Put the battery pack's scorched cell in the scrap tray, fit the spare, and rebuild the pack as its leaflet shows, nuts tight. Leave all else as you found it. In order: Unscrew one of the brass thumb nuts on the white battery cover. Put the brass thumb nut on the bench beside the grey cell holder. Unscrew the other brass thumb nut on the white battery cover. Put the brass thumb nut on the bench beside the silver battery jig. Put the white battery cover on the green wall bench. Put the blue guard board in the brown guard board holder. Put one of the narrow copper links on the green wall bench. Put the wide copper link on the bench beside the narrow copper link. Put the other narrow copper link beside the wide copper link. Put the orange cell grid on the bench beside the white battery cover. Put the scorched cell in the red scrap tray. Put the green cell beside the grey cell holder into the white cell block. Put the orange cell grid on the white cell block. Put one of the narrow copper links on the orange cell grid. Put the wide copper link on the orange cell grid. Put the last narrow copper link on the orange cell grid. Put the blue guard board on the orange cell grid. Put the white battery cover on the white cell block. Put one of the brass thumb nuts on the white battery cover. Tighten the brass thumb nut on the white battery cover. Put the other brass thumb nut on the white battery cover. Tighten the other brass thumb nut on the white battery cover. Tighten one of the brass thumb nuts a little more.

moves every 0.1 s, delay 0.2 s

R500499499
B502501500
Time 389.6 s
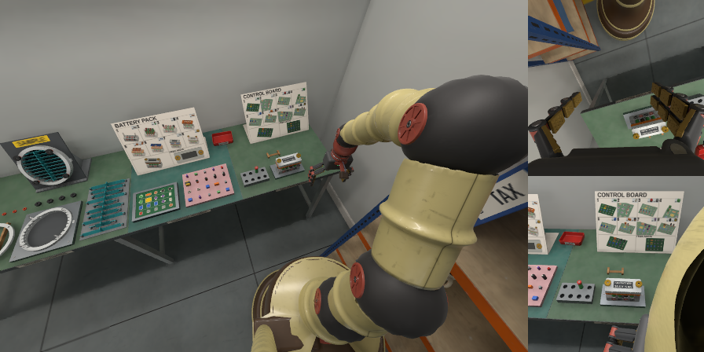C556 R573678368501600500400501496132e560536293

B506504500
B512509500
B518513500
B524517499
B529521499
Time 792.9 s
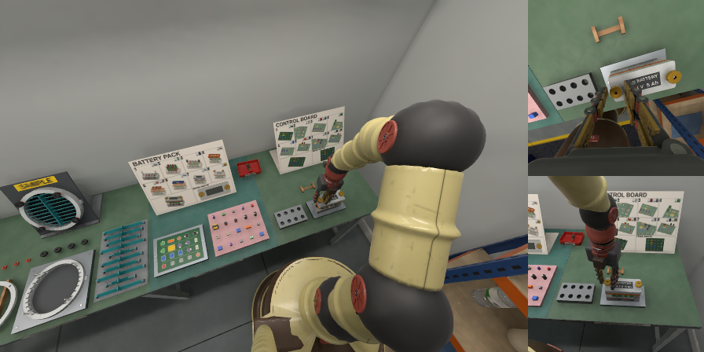C556 R572703357499600500598501520035e561547299

R500499499500446500500
R500499499500446501500
R500498499500446501500
R501498499500446500500
R501498498500446500500
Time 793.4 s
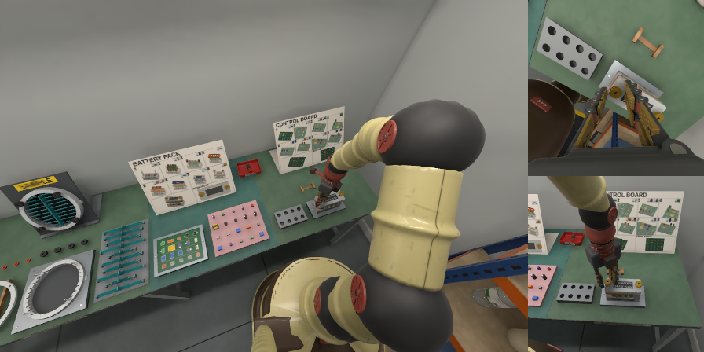C556 R572703358499600499543501590035e561547299

R500499498500446500500
R500499499500446500500
R501499499500446500500
R501498500500446500500
R501498499500446500500
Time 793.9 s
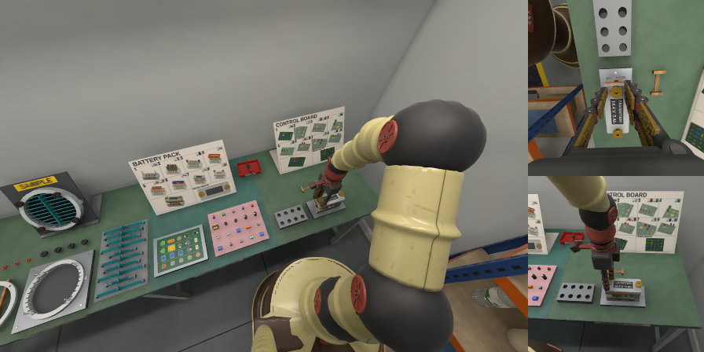C556 R572703358500600499451501587035e561547299

R500499499500446500500
R500499499500446500500
R501498499500446500500
R501498499500446500500e500503500
R501499499500446500500
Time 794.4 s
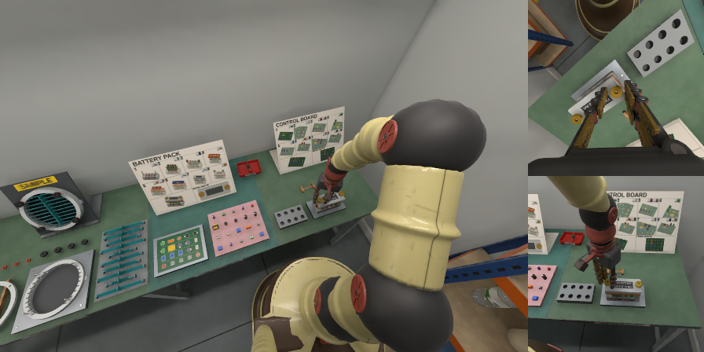C556 R571703359501600499401501511035e561547299

R500499499500446500500
R500498500500446500500
R500499499500446500500
R500499499500446500500
R500499499500446500500
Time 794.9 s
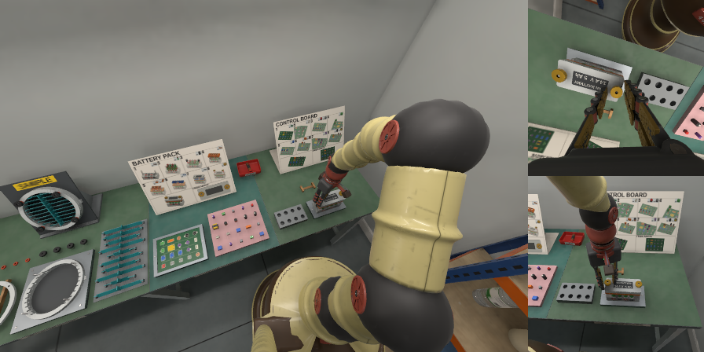C556 R571702358501600500434501425035e561547299

R500498499500446500500
R500499499500446500500
R500498499500446500500
R499498499500446500500
R499498499500447500500
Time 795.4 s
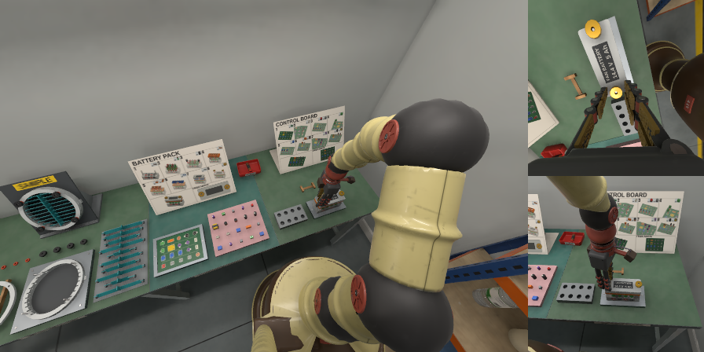C556 R571702357500600501522501403035e561547299

R500499499500455500500
R501499499500466500500
R501498499500481500500
R500498499500492500500
hold
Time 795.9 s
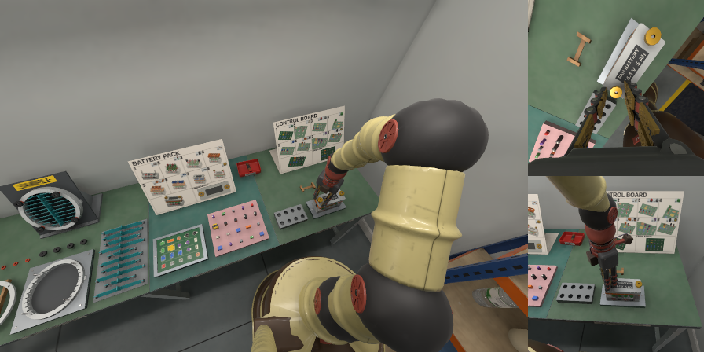C556 R571702357500600500584500445035e560547299

hold
hold
R500499499501500501480
hold
R501499499500500500500
hold
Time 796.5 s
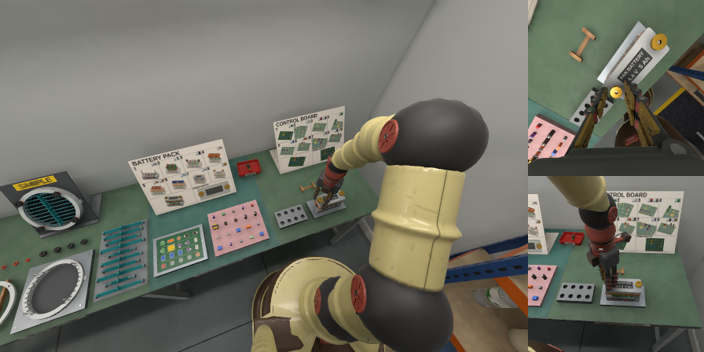C556 R571702357499600501586501448035e561546299

hold
R500498499
hold
hold
hold
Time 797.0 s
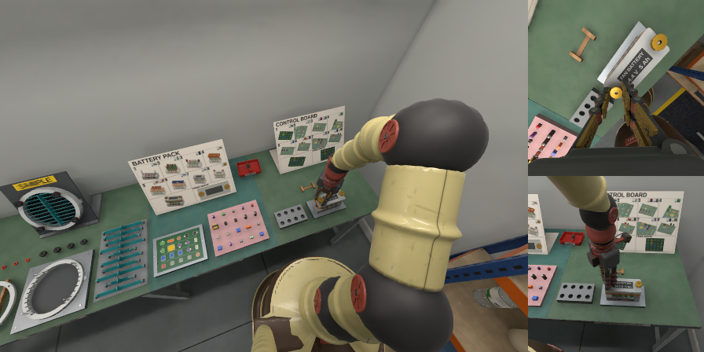C556 R571702357500600501586501448024e561547299

R500498499500500500490
hold
hold
hold
hold
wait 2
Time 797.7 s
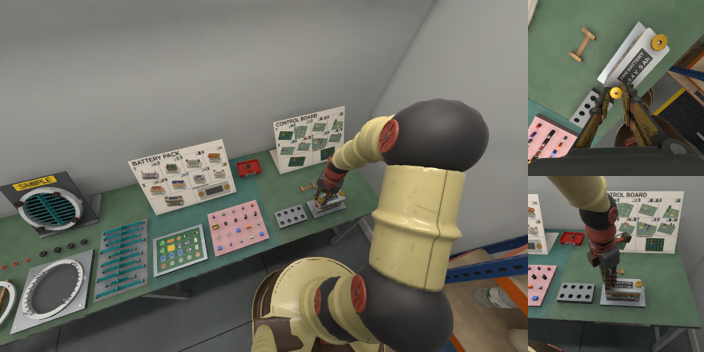C556 R571702357500600501586501448023e561547299

R500498499500512500500
R500498499500525500500
R500498499500539500500
R500498499500548500500
R500498499500553500500
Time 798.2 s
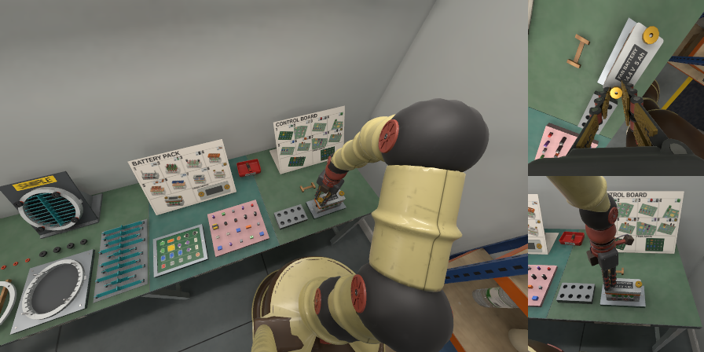C556 R571702357500600501566501425023e560547299

R500498499500554500500
R500498499500554500500
R499498499500554500500
R499498499500554500500
R499498499500554500500
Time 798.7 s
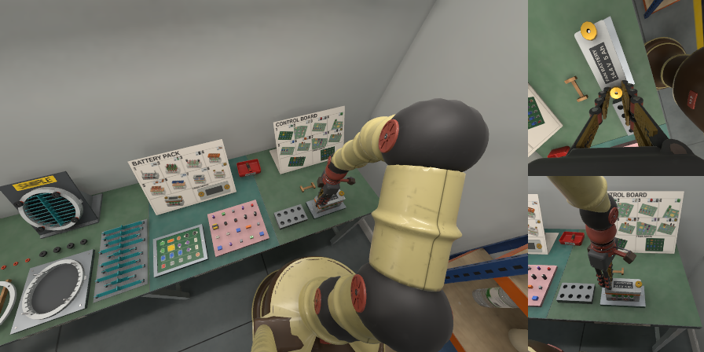C556 R570702358501600500478501402023e560547299

R499499499500554500500
R499499499500554500500
R500499499500554500500
R500499499500554500500
R500499499500554500500
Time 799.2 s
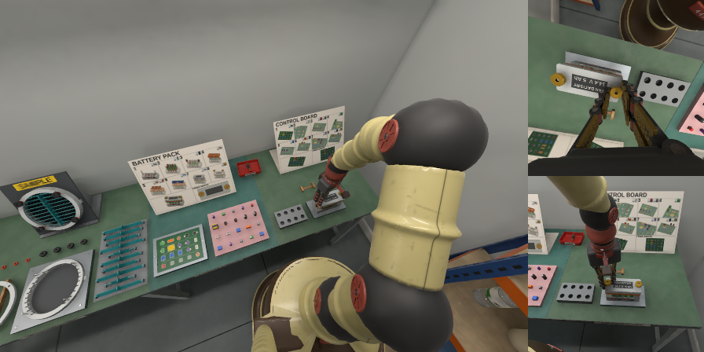C556 R571702358501600500408501461023e560547299

R500498499500554500500
R500498499500555500500
R500498499500555500500
R500498499500554500500
R501498499500554500500
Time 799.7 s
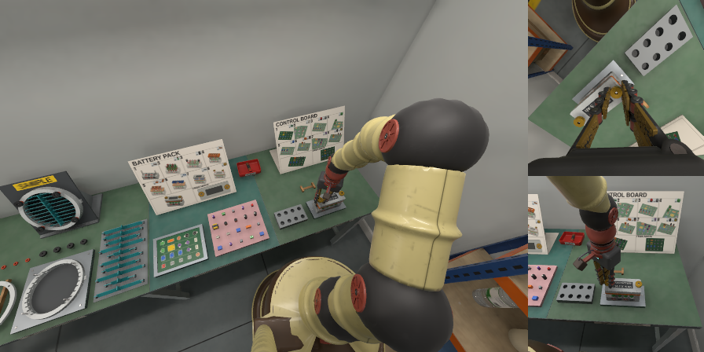C556 R572702358500600499415501553023e561547299

R501498499500554500500
R500498500500554500500
R500498500500554500500
R501499499500554500500
R501499499500554500500
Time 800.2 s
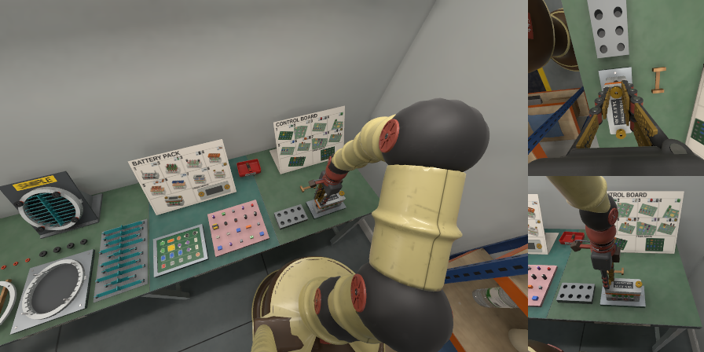C556 R572702358499600499493501600023e561547299

R500499499500554500500
R500499499500554500500
R500499499500554500500
R500498499500554500500
R500498499500553500500
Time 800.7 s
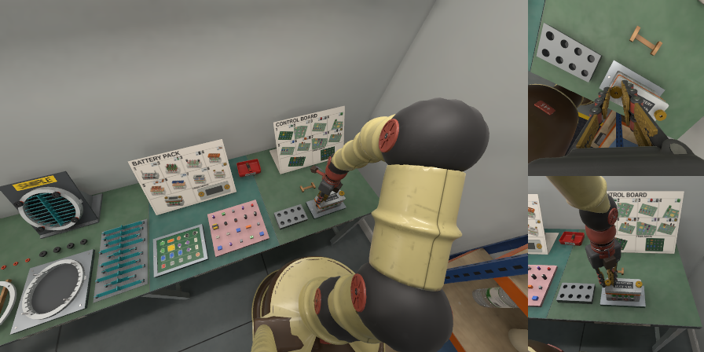C556 R572702357499600500577501564023e561547299

R500498499500545500500
R500498499500534500500
R500498498500520500500
R500498498500509500500
hold
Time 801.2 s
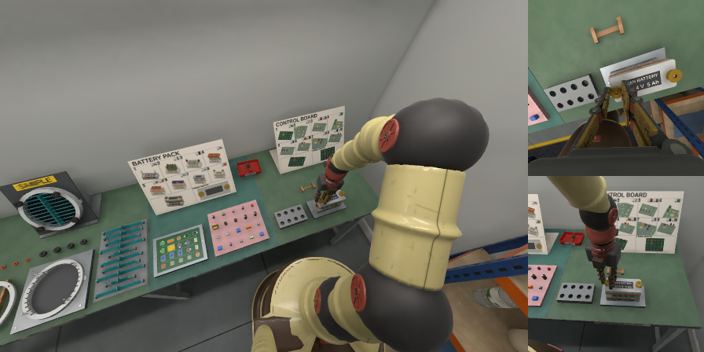C556 R572702357499600501600501500023e561546299

hold
R500498499500500500514
R500498499500500500512
hold
hold
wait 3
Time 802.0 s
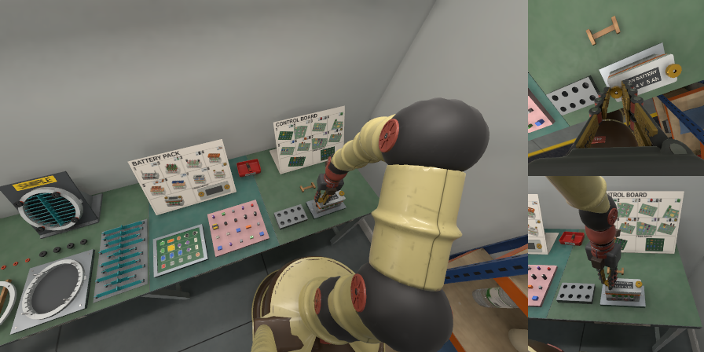C556 R572702357499600501600501498028e561546299

hold
R501499499500498500500
R500499499500488500500
R500499499500476500500
R499498499500462500500
